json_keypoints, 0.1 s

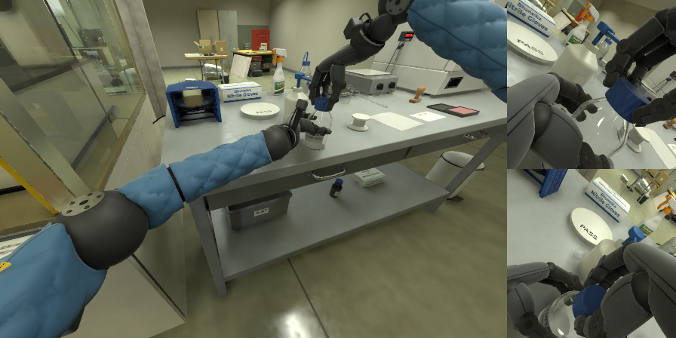R 617 -370 137, 0 1 -100, 100 5 0, 36, tips 17 23 123, 26 73 124, 6 78 125, -14 68 121. L 617 -373 68, -3 -97 -23, -100 3 0, 62, tips 17 -10 124, 27 -89 126, 6 -89 125, -16 -89 121. Camera 224 -32 281, 75 -27 -61, -34 -94 0
{"right": {"points": [616.7, -371.1, 257.1, 588.9, -371.8, 137.0, 644.9, -369.1, 137.2], "thumb": [16.5, 23.0, 123.2], "index": [25.9, 73.2, 124.3], "middle": [5.6, 78.1, 124.8], "ring": [-14.5, 68.3, 120.8]}, "left": {"points": [621.0, -256.1, 95.8, 576.4, -371.5, 68.1, 658.3, -374.1, 68.4], "thumb": [17.0, -10.4, 123.7], "index": [27.3, -88.6, 125.9], "middle": [5.6, -89.2, 124.8], "ring": [-16.4, -88.9, 120.7]}}

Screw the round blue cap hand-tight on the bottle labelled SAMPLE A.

{"right": {"points": [618.9, -371.8, 256.5, 599.0, -363.8, 136.7, 637.8, -377.4, 136.4], "thumb": [20.2, 52.8, 113.1], "index": [25.0, 55.5, 119.5], "middle": [5.6, 63.4, 120.9], "ring": [-14.6, 65.4, 120.0]}, "left": {"points": [621.6, -254.8, 95.2, 584.7, -370.6, 68.0, 651.8, -372.6, 68.0], "thumb": [19.1, -43.0, 117.0], "index": [28.3, -77.7, 125.9], "middle": [5.6, -75.5, 123.2], "ring": [-16.3, -81.6, 120.7]}}
